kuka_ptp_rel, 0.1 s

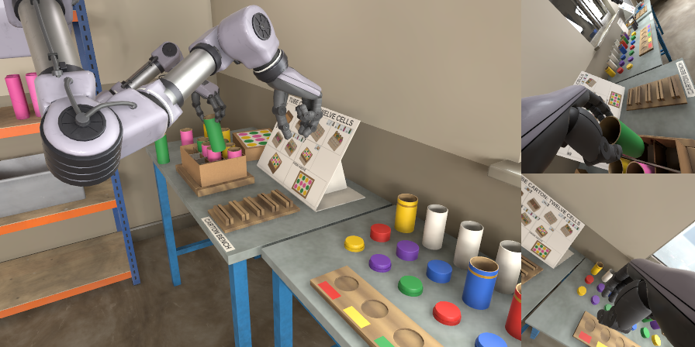R joints -6 49 132 34 -79 32, 438 -381 1133, 1 1 -100, 100 -1 1, 21, tips 15 29 124, 22 65 125, 5 65 125, -11 40 66, -27 37 60. L joints 2 -4 121 26 -90 -50, 453 172 1031, 17 0 -98, -58 81 -10, 44, tips 14 -16 124, 23 -75 126, 5 -75 126, -12 -43 55, -28 -41 51. Torso joints 618. Base. Camera 36 -1027 1374, 41 82 -40, 89 -46 -4

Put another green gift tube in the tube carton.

R: PTP_REL {A1 0.15, A2 -0.31, A3 -0.01, A4 -0.10, A5 -0.21, A6 -0.18}
R: GRIP(20.7)
L: PTP_REL {A1 -0.38, A2 1.35, A3 -1.38, A4 1.87, A5 1.91, A6 -0.44}
L: GRIP(29.0)
